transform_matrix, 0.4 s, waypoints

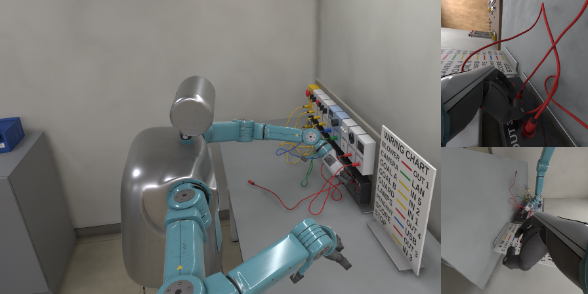R 442 -341 228, 67 1 -74, -1 100 0, 15, tips 17 26 106, 17 68 108, 6 43 74. L 673 216 79, 65 0 -76, 0 100 0, 10, tips 17 -29 107, 18 -64 107, 6 -43 71. Base. Camera 131 -1076 921, 4 90 -44, 99 -9 -9
right matrix: -0.741 -0.006 0.671 0.442 -0.003 1.000 0.006 -0.341 -0.671 0.002 -0.741 0.228; gripper: 0.015; thumb: 0.017 0.026 0.106; index: 0.017 0.068 0.108; middle: 0.006 0.043 0.074
left matrix: -0.763 0.001 0.646 0.673 -0.001 1.000 -0.002 0.216 -0.646 -0.002 -0.763 0.079; gripper: 0.010; thumb: 0.017 -0.029 0.107; index: 0.018 -0.064 0.107; middle: 0.006 -0.043 0.071
base: 0.000 0.000 0.000

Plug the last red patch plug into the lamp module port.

right matrix: -0.741 -0.005 0.671 0.441 -0.003 1.000 0.005 -0.341 -0.671 0.002 -0.741 0.229; middle: 0.006 0.043 0.073
left matrix: -0.747 0.002 0.664 0.608 0.001 1.000 -0.003 0.222 -0.664 -0.002 -0.747 0.126; gripper: 0.011; thumb: 0.017 -0.027 0.107; index: 0.017 -0.066 0.108; middle: 0.006 -0.043 0.075
